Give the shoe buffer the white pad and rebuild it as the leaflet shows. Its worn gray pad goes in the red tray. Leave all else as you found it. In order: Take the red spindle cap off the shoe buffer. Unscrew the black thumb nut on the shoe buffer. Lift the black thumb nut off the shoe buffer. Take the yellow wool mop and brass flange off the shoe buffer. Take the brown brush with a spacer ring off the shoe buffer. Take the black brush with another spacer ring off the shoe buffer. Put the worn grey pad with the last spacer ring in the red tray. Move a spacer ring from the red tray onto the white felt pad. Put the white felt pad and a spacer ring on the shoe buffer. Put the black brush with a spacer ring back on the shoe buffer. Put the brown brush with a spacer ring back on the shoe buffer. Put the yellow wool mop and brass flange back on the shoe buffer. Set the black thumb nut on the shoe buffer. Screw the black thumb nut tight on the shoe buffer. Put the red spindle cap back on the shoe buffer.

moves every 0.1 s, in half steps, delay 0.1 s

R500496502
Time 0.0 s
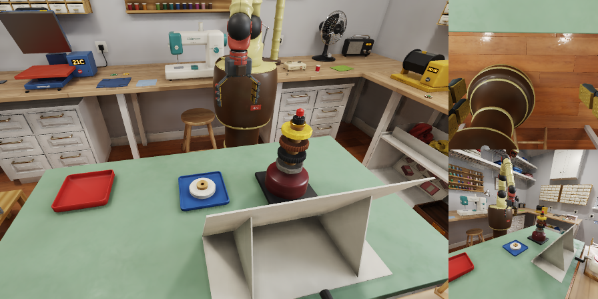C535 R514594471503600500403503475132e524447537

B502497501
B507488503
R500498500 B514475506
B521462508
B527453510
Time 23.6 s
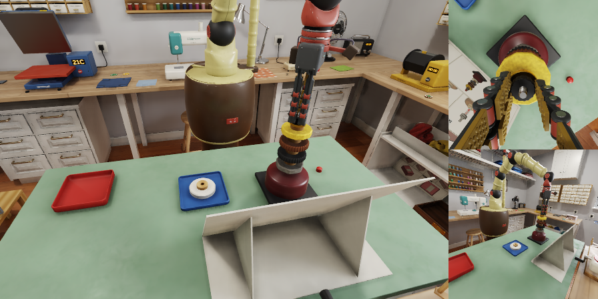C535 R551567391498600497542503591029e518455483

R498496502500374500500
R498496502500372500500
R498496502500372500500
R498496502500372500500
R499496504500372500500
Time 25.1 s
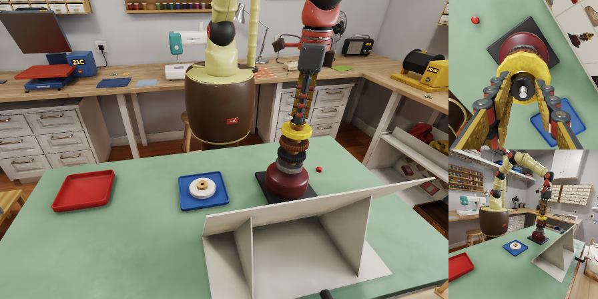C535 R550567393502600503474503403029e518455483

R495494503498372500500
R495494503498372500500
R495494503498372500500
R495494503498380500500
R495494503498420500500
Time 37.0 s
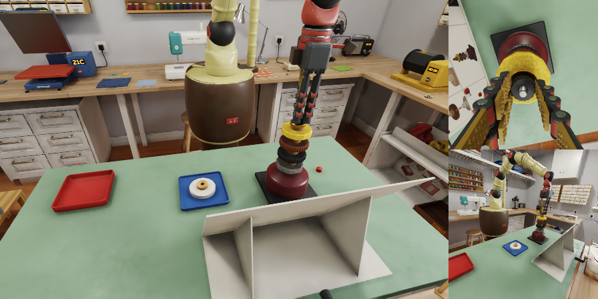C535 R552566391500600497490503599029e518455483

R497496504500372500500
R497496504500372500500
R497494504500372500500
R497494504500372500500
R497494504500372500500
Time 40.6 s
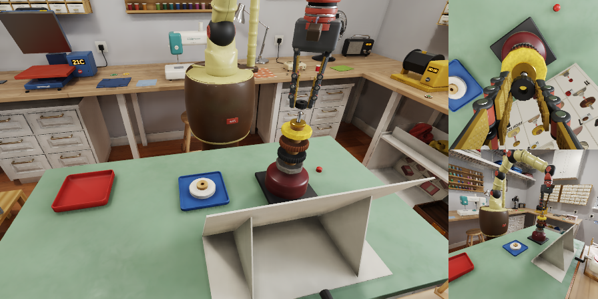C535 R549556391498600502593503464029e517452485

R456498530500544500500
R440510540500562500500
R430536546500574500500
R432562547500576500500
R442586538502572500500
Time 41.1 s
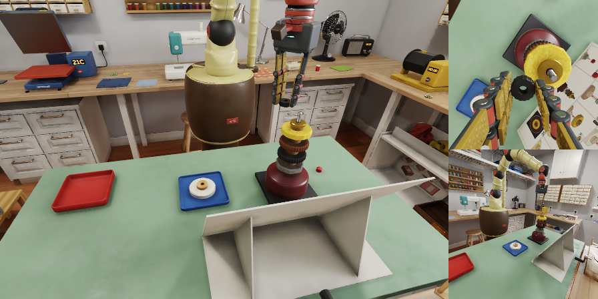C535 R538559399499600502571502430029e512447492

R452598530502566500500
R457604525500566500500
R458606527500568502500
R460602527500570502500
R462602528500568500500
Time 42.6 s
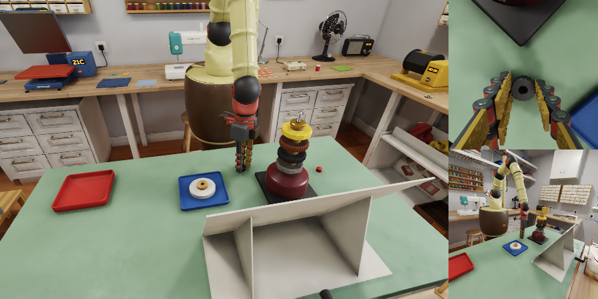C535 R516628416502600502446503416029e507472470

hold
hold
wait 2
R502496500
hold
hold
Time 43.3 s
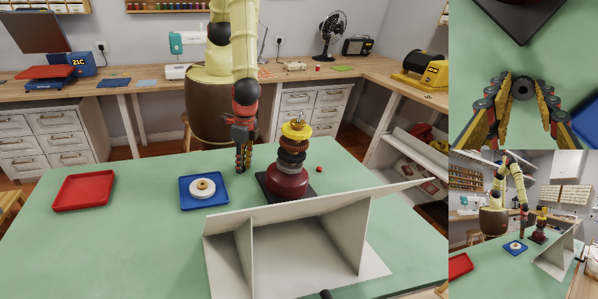C535 R516629416502600502447503416029e507472469

hold
R500498502500500500519
hold
hold
hold
hold
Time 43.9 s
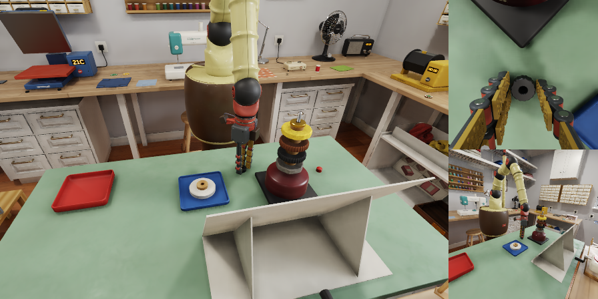C535 R516629416502600502447503416038e507472469

hold
hold
hold
R498488502
R498474502
R500448498498500500540
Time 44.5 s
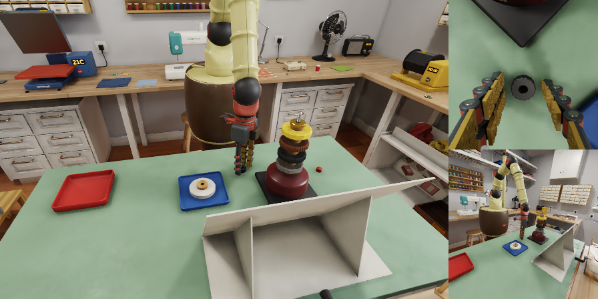C535 R516628416502600502447503416049e507472469

R507418497500498500540
R514394490500498500540
R521386486500498500540
R526388482502500500540
R531388477502500500540
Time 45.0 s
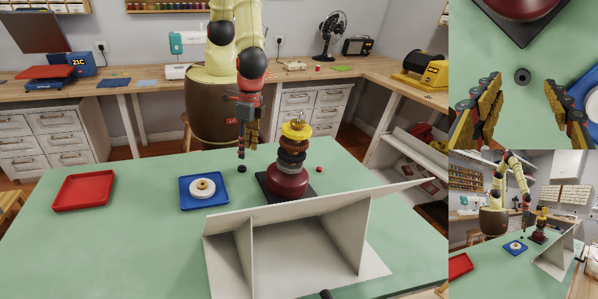C535 R519606414502600501448502415059e507461479

R535386474502500500540
R537386474500498500536
R538388472
R537394476
R530410481
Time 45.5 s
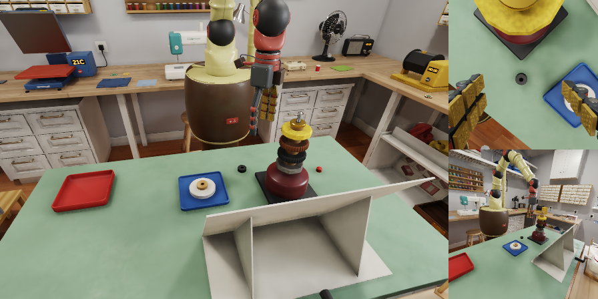C535 R528579407502600501448502414102e508451489

R521434488
R511462494
hold
R498494500
hold
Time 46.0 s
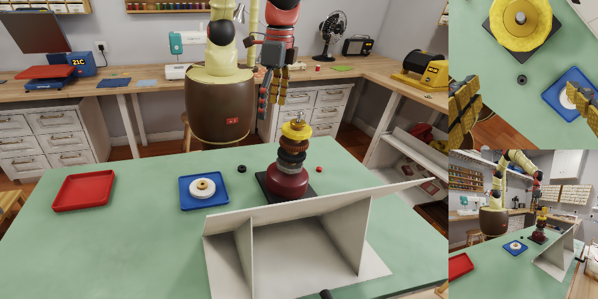C535 R532567405502600502448502414107e509448492

hold
hold
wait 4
R509502496
R523506488
R550516473
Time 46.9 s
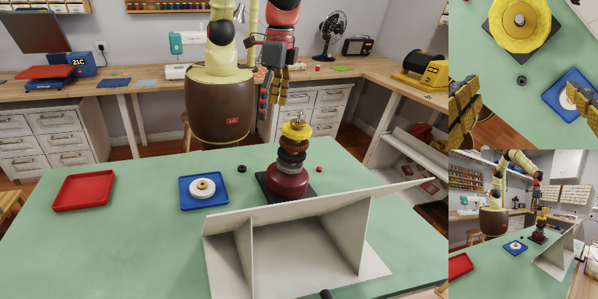C535 R533568404502600502448502414107e510448491

R570524460
R575528457
R563528467
R538524483
R516520493
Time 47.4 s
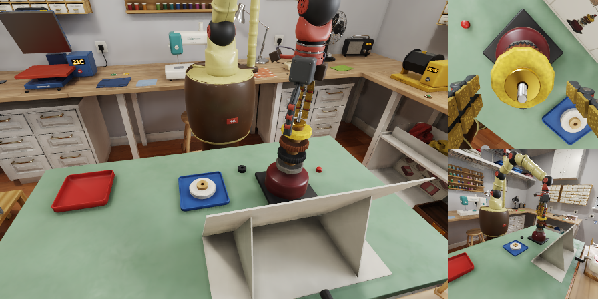C535 R549575394501600502448503415107e518456481

R500510500
hold
R498498502
R498498500500500500465
hold
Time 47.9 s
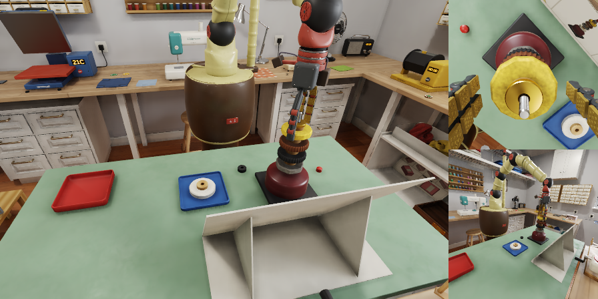C535 R550577394502600502448502414107e519458480

R498496502
hold
hold
hold
hold
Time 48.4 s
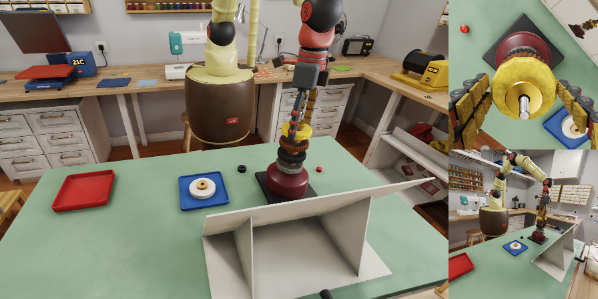C535 R550577394501600502448502414083e519458479

hold
hold
hold
R498496502
R498490502
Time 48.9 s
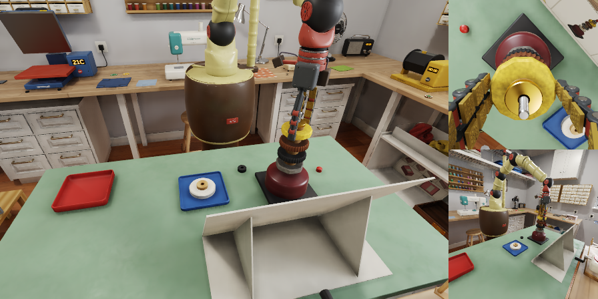C535 R550577394501600502448502414082e519458479

R498478502
R498458502
R498440502
R498428500
R498424500
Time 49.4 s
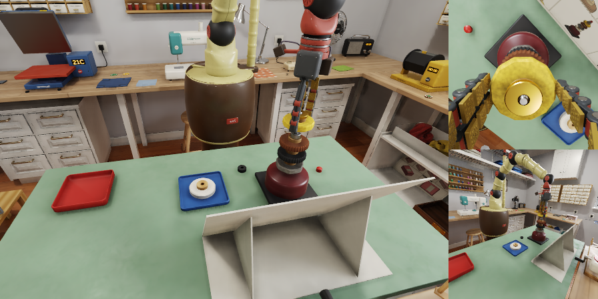C535 R550569394502600502448502414082e519456482

R498438500
R498458500
R498480500
hold
hold
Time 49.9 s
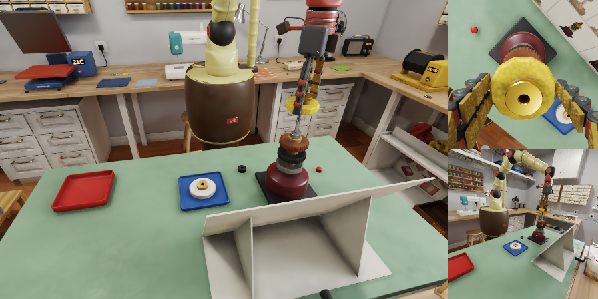C535 R550558393501600502448502414082e518452485

hold
hold
hold
R491494517500506498500
R486494534500516498500
R478494563500534500500
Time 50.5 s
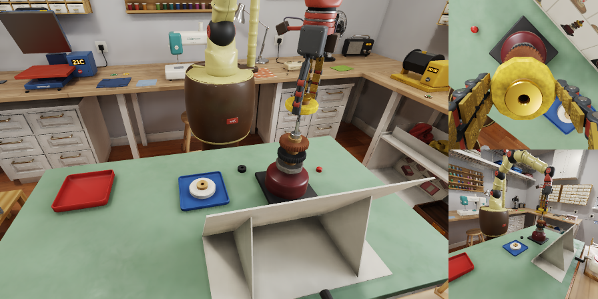C535 R550558395502600502446503416082e517452485

R476502587500548500500
R483522594500556500500
R494546586502556500500
R508562565502550500500
R516570548502542500500
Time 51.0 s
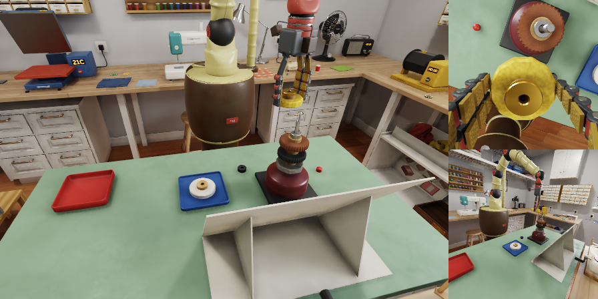C535 R547564415502600500416502446082e514445499

R520570536502536500500
R520568532500534498500
R521566530500532498500
R520566532500532498500
R520568532500532500500
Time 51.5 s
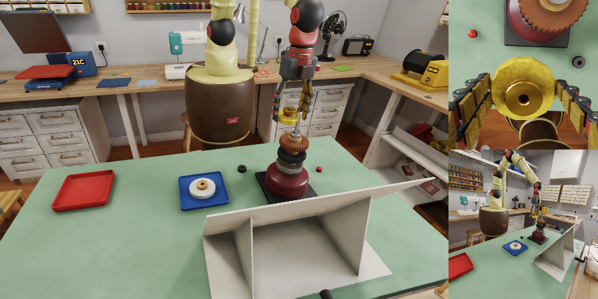C535 R554583423502600501403502475082e518449497

R523568531498532500500
R521566528498532498500
R520564526500532498500
R518566526500530498500
R518566526500526500500
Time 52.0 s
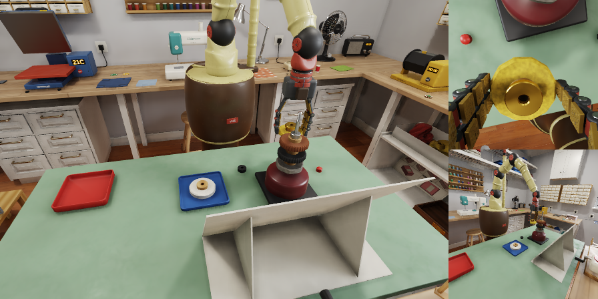C535 R560601430502600500400502503082e524455492

R519566528500524500500
R518566526498526498500
R516566523498528498500
R511566520500528498500
R506560511500518498500
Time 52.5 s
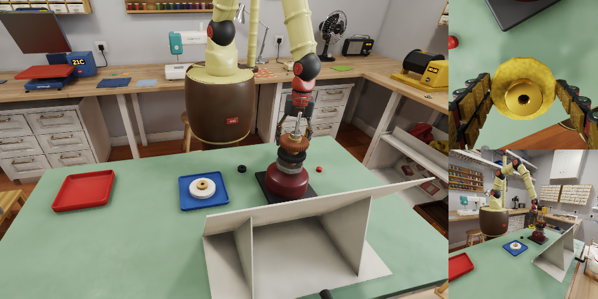C535 R565619435502600499404502527082e532464486

R501556506
R500540502
R500524502
R500508502
hold
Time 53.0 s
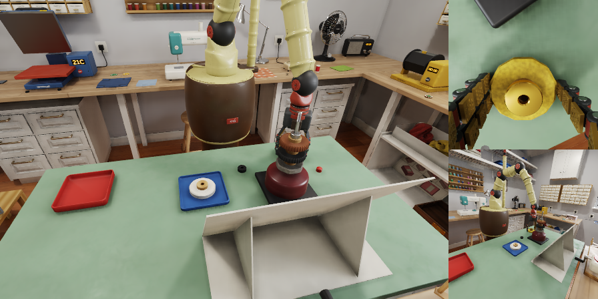C535 R566630436502600499405502532082e536472481

R498502502
hold
hold
R498502502498500500520
hold
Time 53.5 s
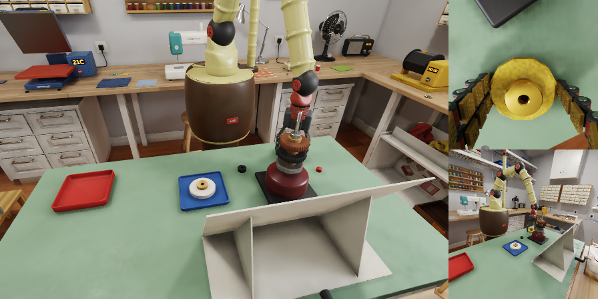C535 R566630436502600499405502532082e536472481

hold
hold
hold
R498496502500500498500
hold
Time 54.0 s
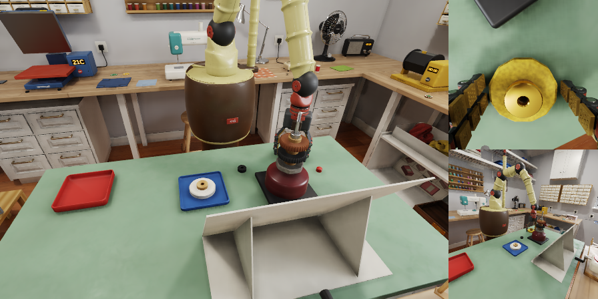C535 R566631436502600499405502532099e537473481

hold
R498490502
R498476502
R498456502500500500460
R495432503500500500460
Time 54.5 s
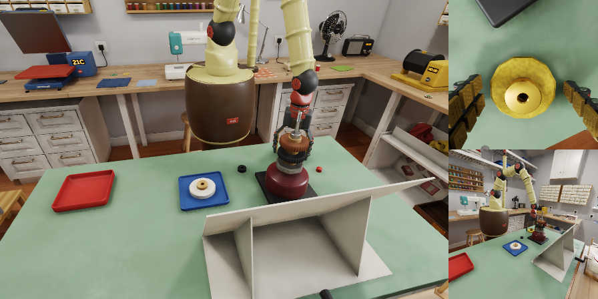C535 R566628436502600499405503532102e536471481

R494422501500500500460
R493422495500498500500
R491424484
R487416469502498500460
R484404454500498500500
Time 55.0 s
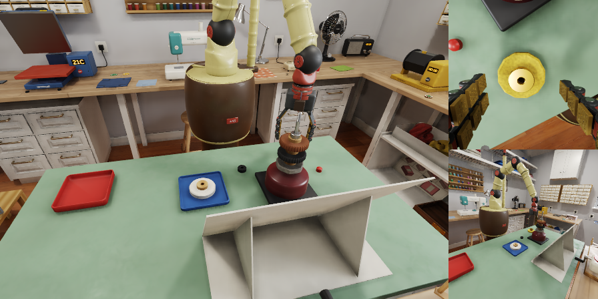C535 R565610435502600498405503531089e530461489

R479402449500498500500
R477402447
R479404447502498500500
R481404448
R480412452500498502500
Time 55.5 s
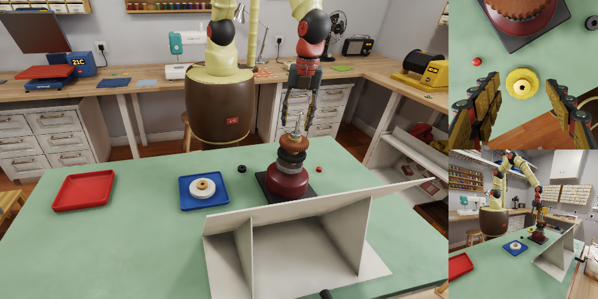C535 R560586422503600499404503529059e523452493

R483426460
R487448473500498500500
R492470486
R495486495
hold
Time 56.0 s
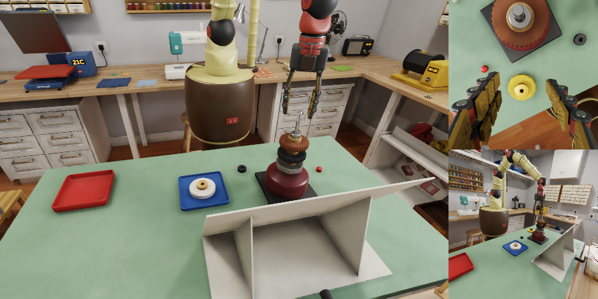C535 R558573414503600499404503528059e519449494

hold
hold
R494502489
R489508470
R480518443
R474524422
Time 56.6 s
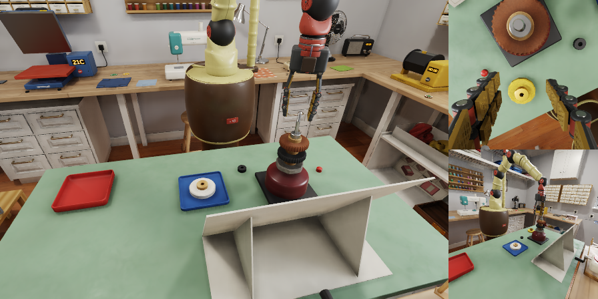C535 R557574410503600499404503528059e519450492

R474528418
R480524429
R488522457
R493516480
R496510497
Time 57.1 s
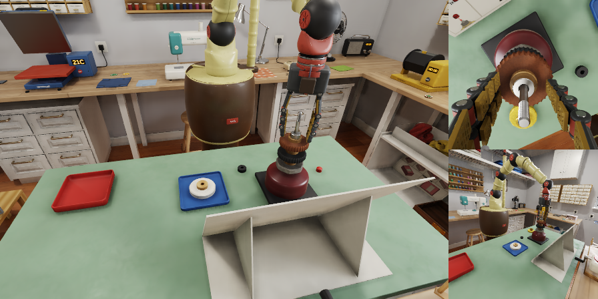C535 R552581393503600500404503528059e520460478

hold
hold
R498496502498500500466
hold
hold
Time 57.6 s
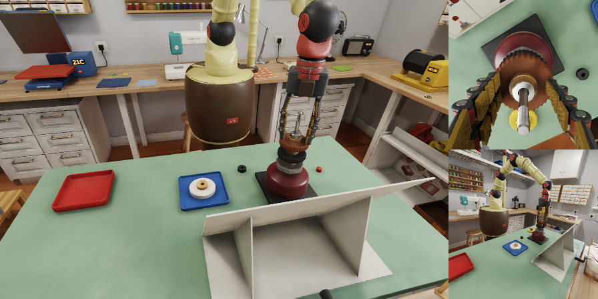C535 R552582393503600499404503528059e520460478

R498498502500500500500
hold
hold
hold
hold
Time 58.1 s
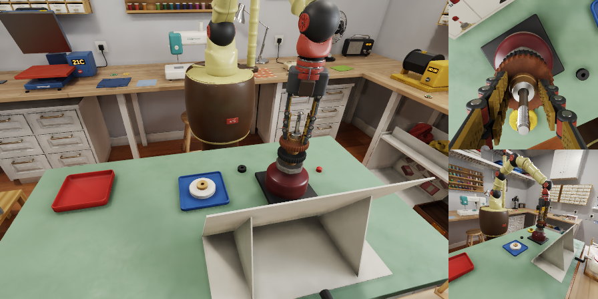C535 R552582393502600499404503528036e520460478

hold
hold
R498496502
R498488502
R498476502
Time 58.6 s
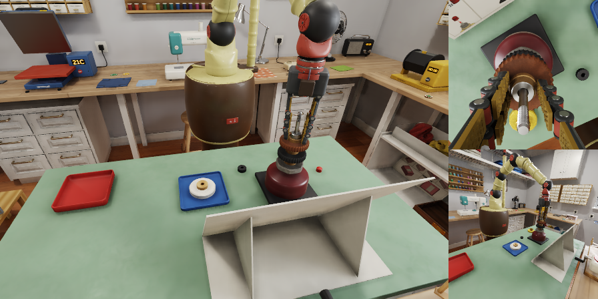C535 R552582393502600499404503528034e520460478

R498454502
R498436502
R498422500
R498416500
R496414497
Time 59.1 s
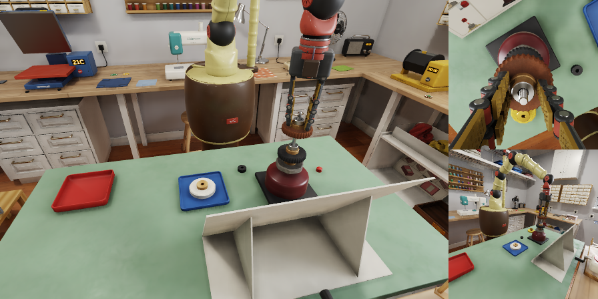C535 R552569393503600498404503528034e519456482

R496418497
R496436499
R498454502
R497476504
hold
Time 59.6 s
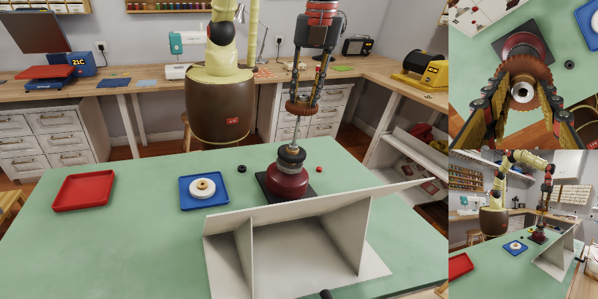C535 R552553393503600499404503528034e517451486

R498496502
hold
hold
R512492502500506500500
R530488503500516500500
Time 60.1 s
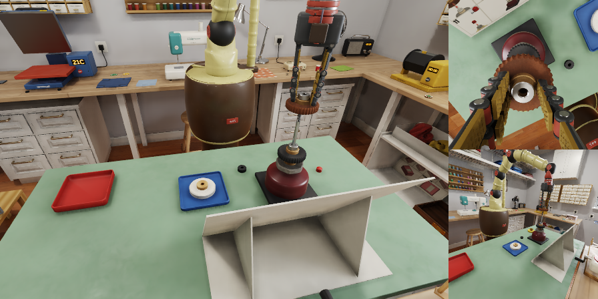C535 R552553393502600499404503528034e517451486

R560494503500530500500
R585506503500542500500
R599530504500550500500
R597548502500552500500
R579564502498548498500
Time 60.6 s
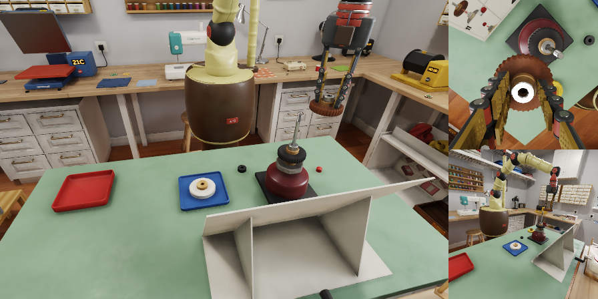C535 R571556392501600498418502557034e525455483

R561568501498540498500
R544568502498534498500
R540566503498532498500
R538566501498532498500
R538568503500532498500
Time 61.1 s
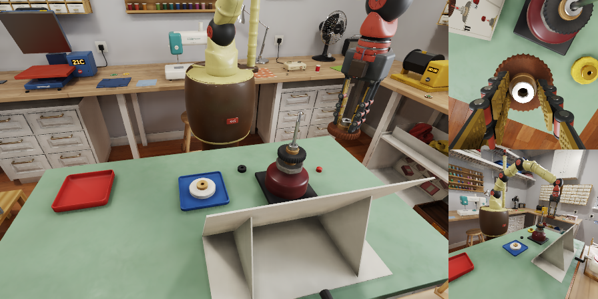C535 R586573392501600498441502581034e535465477

R538570503500532498500
R536570503498532498500
R534568502498532500500
R536566503498530500500
R536564501498528498500
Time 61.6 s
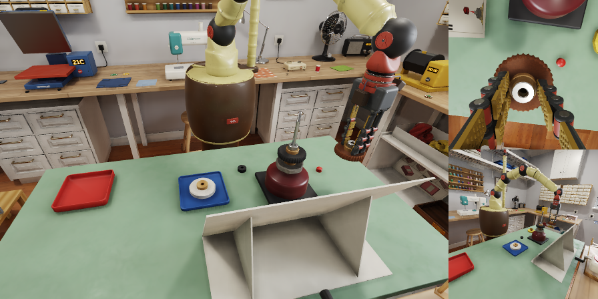C535 R596592391500600498466502594034e543475472

R536566501498528498500
R536564501500526498500
R536564505500526500500
R532566504498528500500
R524568504498528500500
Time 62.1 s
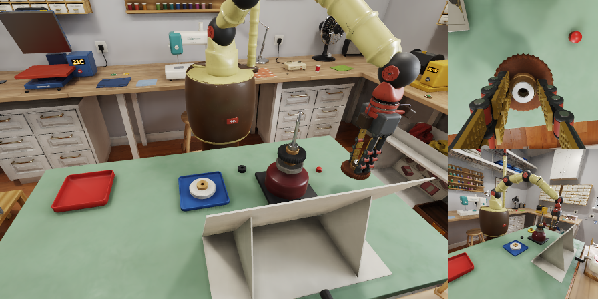C535 R606609391499600498489502599034e550488468

R513564505498518498500
R504556503
R498540502
R496526501
R498510500
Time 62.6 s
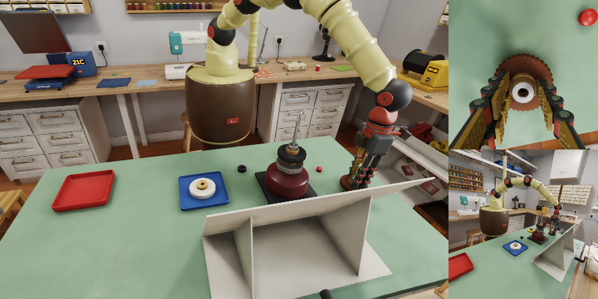C535 R609624391500600497500503600034e555499465

hold
hold
R498498502500500500520
hold
hold
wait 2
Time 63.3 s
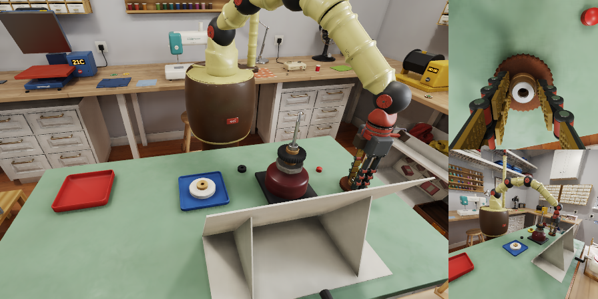C535 R609625391500600497500503600035e555500464

hold
hold
hold
R498494502
R496482501
R496464501500500500505
